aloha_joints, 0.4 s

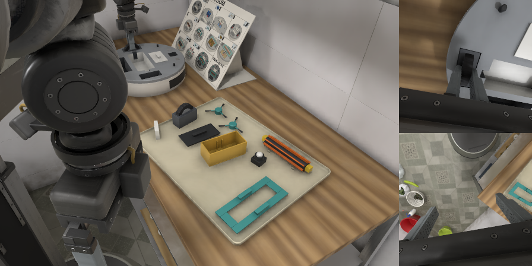R joints 108 25 -97 144 -77 10 -151, 348 -167 335, 0 0 -100, 0 100 0, 110. L joints 114 113 -145 48 -59 13 -112, 1 828 88, 0 1 -100, 57 -82 -1, 16. Torso joints 873. Base. Camera 478 -370 668, -12 76 -64, 99 16 0
[1.988, 1.976, -2.523, 0.830, -1.025, 0.235, -1.960, 0.15, 1.884, 0.438, -1.691, 2.505, -1.349, 0.178, -2.643, 1.00, 0.873, 0.000, 0.000, 0.000]

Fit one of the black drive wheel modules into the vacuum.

[1.963, 1.980, -2.493, 0.847, -1.042, 0.239, -1.957, 0.00, 1.883, 0.444, -1.692, 2.506, -1.349, 0.176, -2.647, 1.00, 0.873, 0.000, 0.000, 0.001]
